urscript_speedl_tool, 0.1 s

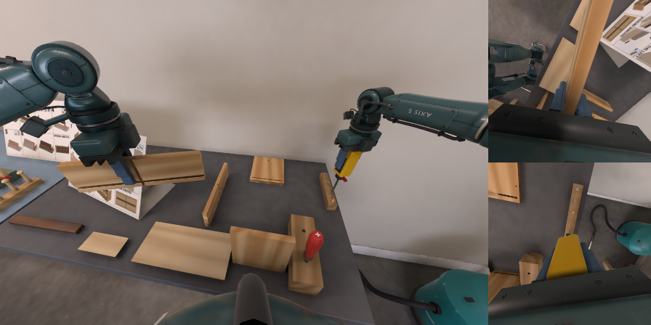R 337 362 445, 0 100 0, 97 0 24, 42. L -246 257 275, 0 100 0, -14 0 99, 15. Base. Head 2 39. Camera 554, 0 63 78, 100 0 0

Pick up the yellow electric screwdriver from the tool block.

speedl(in_tool([0.001, -0.003, -0.010, 0.00, 0.00, 0.00]), a=5) # right
rq_move(181) # right
speedl(in_tool([0.000, 0.000, 0.000, 0.00, 0.00, 0.00]), a=5) # left
rq_move(255) # left
set_base([0.000, 0.000, 0.00])
set_head([0.00, 0.00])
